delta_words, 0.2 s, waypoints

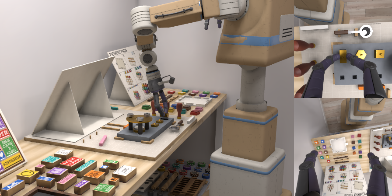R 318 139 2069, 0 100 0, -56 0 -83, 126, tips 0 -74 146, 0 74 147. L 74 474 1723, 28 95 -11, -38 0 -93, 13, tips 0 15 146, 0 -14 146. Base. Camera 540, 0 23 97, 100 -1 0

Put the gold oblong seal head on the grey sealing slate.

R left 1 tipaway 0 L down 2 tipaway 1 tipleft 1 close 12t500489496i500516493 B500500500
